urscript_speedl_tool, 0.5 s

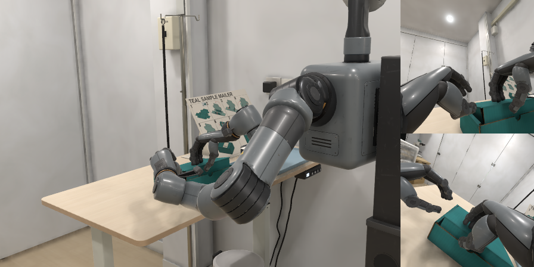R -9 391 1373, -30 95 6, -75 -27 60, 30, tips 17 23 124, 26 70 125, 6 71 126, -15 71 121. L -92 377 1317, 22 43 88, 51 71 -48, 26, tips 19 -24 123, 25 -67 125, 6 -67 125, -14 -68 121. Base. Camera 1392, -1 21 98, 100 3 0

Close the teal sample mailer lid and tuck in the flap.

speedl(in_tool([-0.006, -0.023, 0.052, 0.13, 0.00, 0.02]), a=5) # right
rq_move(177) # right
set_thumb([0.000, 0.000, 0.000]) # right
set_index([0.000, 0.000, 0.000]) # right
set_middle([0.000, 0.000, 0.000]) # right
set_ring([0.000, 0.000, 0.000]) # right
speedl(in_tool([0.000, -0.001, -0.020, 0.00, 0.00, 0.00]), a=5) # left
rq_move(190) # left
set_thumb([-0.003, -0.002, 0.000]) # left
set_index([0.000, 0.000, 0.000]) # left
set_middle([0.000, 0.000, 0.000]) # left
set_ring([0.000, 0.000, 0.000]) # left
set_base([0.000, 0.000, 0.000])
